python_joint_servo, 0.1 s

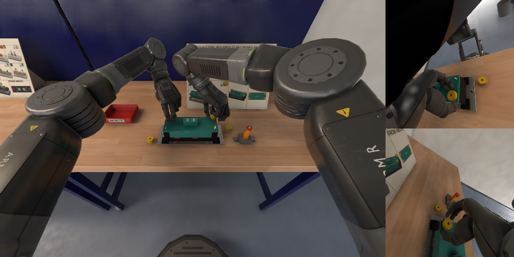R joints 122 -3 -121 52 113 -115 156, 563 -85 85, 0 0 -100, -38 -93 0, 34, tips 15 22 124, 24 71 125, 7 71 125, -10 41 66, -21 39 60. L joints 108 9 -91 36 128 -115 -114, 562 101 86, 0 0 -100, 87 49 0, 33, tips 14 -23 124, 24 -71 125, 6 -71 125, -10 -40 66, -21 -39 60. Torso joints 180. Base. Head 0 36. Camera 167 1 413, 70 0 -71, 0 -100 0
right.servo_j([2.130, -0.055, -2.108, 0.905, 1.973, -2.011, 2.717])
right.gripper.move(0.034)
right.move_thumb(0.015, 0.022, 0.124)
right.move_index(0.024, 0.071, 0.125)
right.move_middle(0.007, 0.071, 0.125)
right.move_ring(-0.010, 0.041, 0.066)
right.move_little(-0.021, 0.039, 0.060)
left.servo_j([1.877, 0.164, -1.581, 0.630, 2.229, -2.010, -1.986])
left.gripper.move(0.033)
left.move_thumb(0.014, -0.023, 0.124)
left.move_index(0.024, -0.071, 0.125)
left.move_middle(0.006, -0.071, 0.125)
left.move_ring(-0.010, -0.040, 0.066)
left.move_little(-0.021, -0.039, 0.060)
torso.move(0.180)
base.move(0.000, 0.000, 0.000)
head.move(0.002, 0.621)

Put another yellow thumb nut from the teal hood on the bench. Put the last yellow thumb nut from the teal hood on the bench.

right.gripper.move(0.033)
right.move_thumb(0.015, 0.025, 0.124)
right.move_index(0.024, 0.069, 0.125)
right.move_middle(0.007, 0.069, 0.125)
right.move_ring(-0.010, 0.040, 0.065)
right.move_little(-0.021, 0.040, 0.060)
left.gripper.move(0.032)
left.move_thumb(0.015, -0.025, 0.124)
left.move_index(0.024, -0.069, 0.125)
left.move_middle(0.006, -0.069, 0.125)
